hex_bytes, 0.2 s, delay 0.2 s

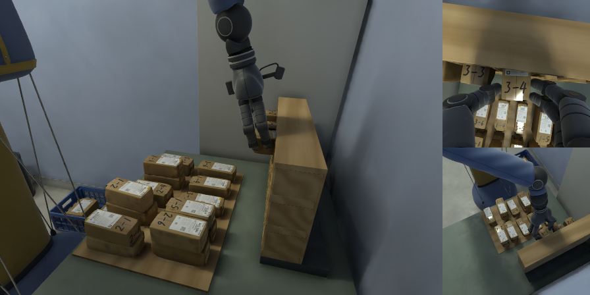R 107 253 549, 31 95 -4, -15 1 -99, 54, tips 0 -40 176, 15 37 178, -15 37 178. Base. Camera 503, 1 47 88, 100 -2 0

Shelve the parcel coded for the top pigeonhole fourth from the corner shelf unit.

7098117B1800800800A1F800800800800800800800800800800800800
